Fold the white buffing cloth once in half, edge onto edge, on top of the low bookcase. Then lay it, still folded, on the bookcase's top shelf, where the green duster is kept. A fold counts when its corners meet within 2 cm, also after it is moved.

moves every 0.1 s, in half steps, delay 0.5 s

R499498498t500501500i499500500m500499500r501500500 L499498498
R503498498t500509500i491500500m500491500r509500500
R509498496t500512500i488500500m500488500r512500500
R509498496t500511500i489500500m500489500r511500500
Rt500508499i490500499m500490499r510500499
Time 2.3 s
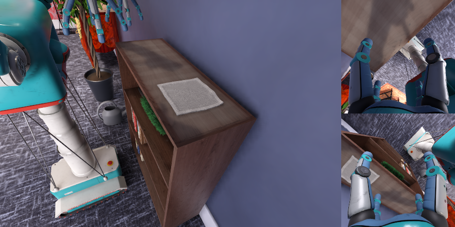C542 R456533367500600500457500590126t500427623i572500623m500572623r428500623e427496303 L455544446500600499544499410126t500573623i573500623m500427623r427500623e400504492

Rt500506500i490500500m500490500r510500500
Rt500505500i489500500m500489500r511500500
Rt500506500i488500500m500488500r512500500
Rt500507500i489500500m500489500r511500500
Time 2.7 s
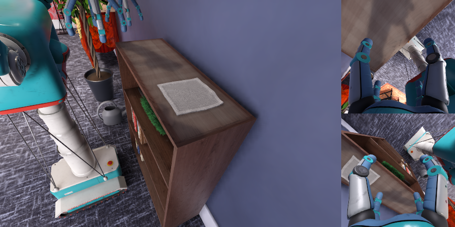C542 R458533367500600500457500590109t500439623i561500624m500561624r439500624e427497303 L455544446500600499544499410126t500573623i573500623m500427623r427500623e400504492

R499496498t500508500i489500500m500489500r511500500
R497494499t500508500i488500500m500488500r512500500
Rt500508500i488500500m500488500r512500500
Rt500508500i488500500m500488500r512500500
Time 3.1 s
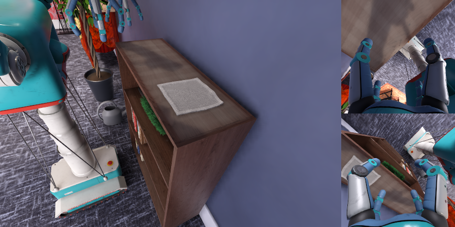C542 R458533367500600500457500590090t500446623i549500623m500549623r451500623e427497303 L455544446500600499544499410126t500573623i573500623m500427623r427500623e400504492

Rt500512500i487500500m500487500r513500500
Rt500512500i494500500m500494500r506500500
Rt500512500i494500500m500494500r506500500
Rt500510499i498500499m500498499r502500499
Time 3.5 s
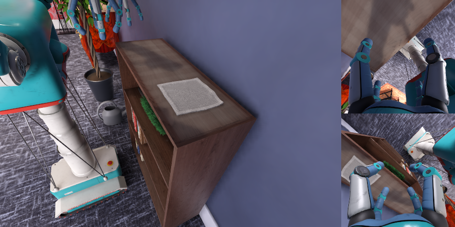C542 R458533367500600500457500590068t500455623i536500624m500536624r464500624e427497303 L455544446500600499544499410126t500573623i573500623m500427623r427500623e400504492

R499498498t500511497i481500493m500481493r519500493
R502496496502498499500t500505500i498500500m500498500r502500500
R508494490503496498500t500508497i488500495m500488495r512500495
R514494481503492498500t500499502i506500503m500506503r494500503e495508486
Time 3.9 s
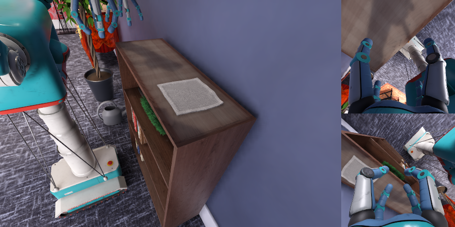C542 R458533367500600500457500590044t500469623i526500624m500526624r474500624e427497303 L455544446500600499544499410126t500573623i573500623m500427623r427500623e400504492

R521492474504488495500t500499501e493510483
R526490468507484493500i507500503m500507503r493500503e493516476
R531490460507480493500e494522470
R535494452507476493500e496526469
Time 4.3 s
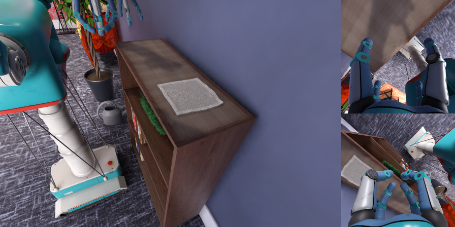C542 R459533366500600501455499589026t500478622i517500621m500517621r483500621e428497302 L455544446500600499544499410126t500573623i573500623m500427623r427500623e400504492

R540498449508472490500e497530468
R542500445508468490500e501536466
R544506444506464491500e506540467
R546516442506460491500e510546469
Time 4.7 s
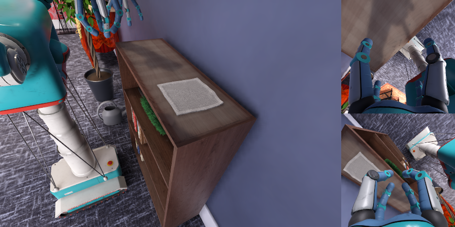C542 R465531359504600506445497583031t500477623i522500623m500522623r478500623e426501297 L455544446500600499544499410126t500573623i573500623m500427623r427500623e400504492

R548524446505456489500e514550471 L498498501
R549530452503452491500e521550478
R550536459502448492500e528552484
R551544468500444490500e532552490
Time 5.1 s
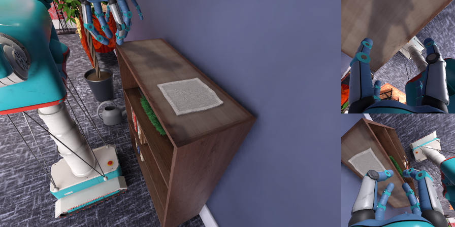C542 R476533345509599515424497564032t500477623i522500623m500522623r478500623e426509289 L455544446500600499544499410126t500573623i573500623m500427623r427500623e400504492

R551548480498442489500e537550497
R549550491496438491500e541548504
R547550505494436492500e544542511
R542552512493436493500e547536519
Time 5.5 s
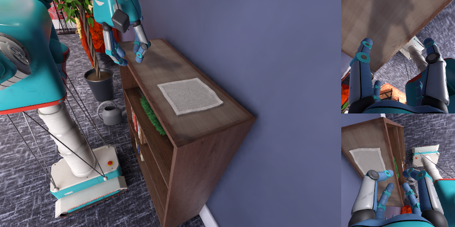C542 R485539336508598521407500537032t500477623i522500623m500522623r478500623e431520284 L455544446500600499544499410126t500573623i573500623m500427623r427500623e400504492

R540546519493434493500e545530523
R537542526490436492500e547522531
R534536532490438492500e544516533
R530530533488440493500e540512533
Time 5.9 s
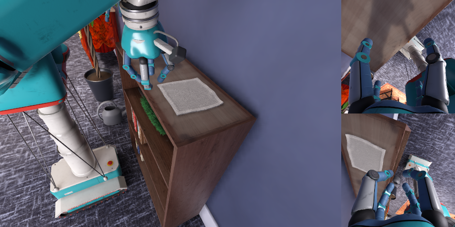C542 R496551334505597522401507491032t500477623i522500623m500522623r478500623e440531285 L455544446500600499544499410126t500573623i573500623m500427623r427500623e400504492

R527524532488444493500e535506534
R521518531488448493500e532502534
R517512529489454495500e530498533
R515508526489460495500e525498529
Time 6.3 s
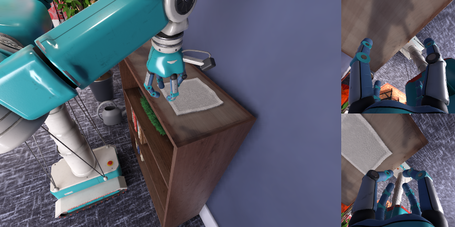C542 R505561340500599516417509444032t500477623i522500623m500522623r478500623e451536292 L455544446500600499544499410126t500573623i573500623m500427623r427500623e400504492

R512506521491468497500e520498525
R508504516492476498500e513494520
R505500511494482499500
R502498506499490498500
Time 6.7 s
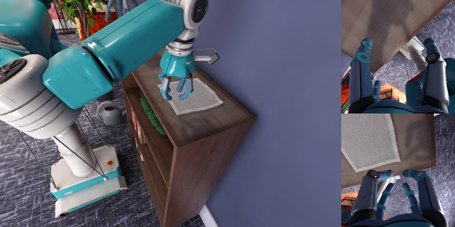C542 R510566346499600507446505416032t500477623i522500623m500522623r478500623e458537299 L455544446500600499544499410126t500573623i573500623m500427623r427500623e400504492

R498498501499496498500
hold
hold
R502516499
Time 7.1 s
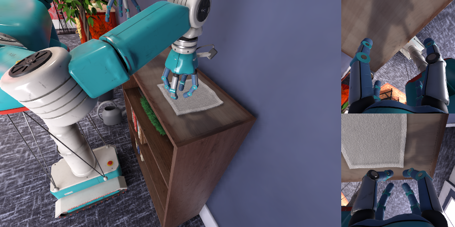C542 R513568350499600500464500407032t500477623i522500623m500522623r478500623e462536304 L455544446500600499544499410126t500573623i573500623m500427623r427500623e400504492

R505534497
R504544495
R505548497500502500500
R505550497
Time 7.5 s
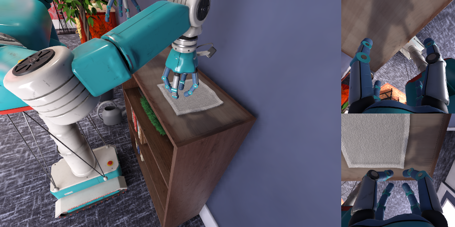C542 R513568350500600500466500406032t500477623i522500623m500522623r478500623e462536304 L455544446500600499544499410126t500573623i573500623m500427623r427500623e400504492

R505548497
R502538496
R499526498
R498514501
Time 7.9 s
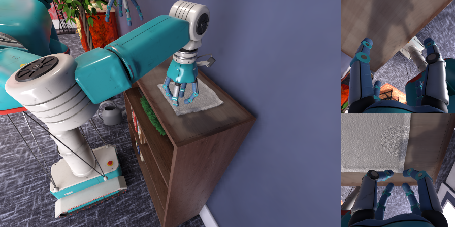C542 R514577350500600500465500406032t500477623i522500623m500522623r478500623e461539303 L455544446500600499544499410126t500573623i573500623m500427623r427500623e400504492

R499512498
Rt500502500i494500498m500494498r505500498
Rt500511495i481500491m500481491r518500491
Rt500519490i471500482m500471482r529500482
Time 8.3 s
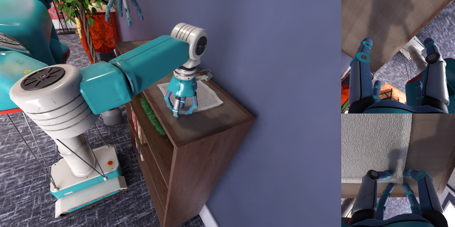C542 R515586349500600500465500406031t500478623i522500623m500522623r478500623e461542302 L455544446500600499544499410126t500573623i573500623m500427623r427500623e400504492

Rt500520489i472500481m500472481r528500481
Rt500511494i483500489m500482489r518500489
Rt500513493i481500487m500480487r520500487
Rt500519488i473500478m500472478r528500478
